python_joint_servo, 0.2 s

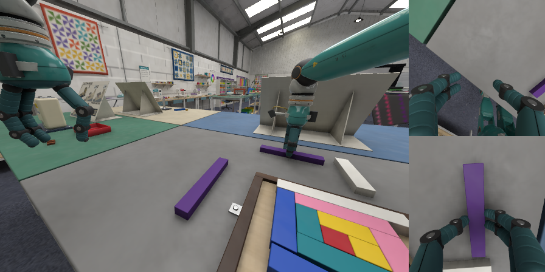R joints 93 29 -97 27 -68 78 -140, 642 -223 23, -1 0 -100, 90 -43 0, 25, tips 0 -22 145, 12 20 147, -12 20 146. L joints 83 85 -69 113 -81 85 -28, 415 317 131, 0 0 -100, 26 -96 0, 57, tips 0 38 145, 12 -36 147, -12 -37 147. Torso joints 480. Base. Camera 201 11 217, 94 11 -33, 11 -99 0
right.servo_j([1.631, 0.512, -1.690, 0.471, -1.195, 1.357, -2.444])
right.gripper.move(0.025)
right.move_thumb(0.000, -0.022, 0.145)
right.move_index(0.012, 0.020, 0.147)
right.move_middle(-0.012, 0.020, 0.146)
left.servo_j([1.444, 1.477, -1.206, 1.965, -1.421, 1.492, -0.487])
left.gripper.move(0.057)
left.move_thumb(0.000, 0.038, 0.145)
left.move_index(0.012, -0.036, 0.147)
left.move_middle(-0.012, -0.037, 0.147)
torso.move(0.480)
base.move(0.000, 0.000, 0.000)

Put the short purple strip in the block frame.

right.servo_j([1.632, 0.513, -1.690, 0.474, -1.195, 1.358, -2.442])
right.gripper.move(0.010)
right.move_thumb(0.000, -0.012, 0.142)
right.move_index(0.012, 0.011, 0.145)
right.move_middle(-0.012, 0.012, 0.145)
left.gripper.move(0.058)
left.move_thumb(0.000, 0.038, 0.146)
left.move_index(0.012, -0.037, 0.147)
